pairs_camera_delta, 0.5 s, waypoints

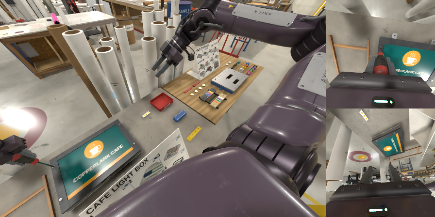R -32 -169 487, -67 62 40, 32 73 -60, 47. L -579 215 462, 0 63 77, 70 -55 45, 29. Base. Head -32 50. Camera 1579, 0 -64 -77

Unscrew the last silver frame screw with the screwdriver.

R: position x=+0 y=+0 z=+0 rotation rx=-0.1 ry=-0.1 rz=+0.0 | L: position x=+0 y=+0 z=+1 rotation rx=-0.1 ry=-39.9 rz=-48.2 grip=-29 | base forward=+0 left=+0 turn_left=+0.0
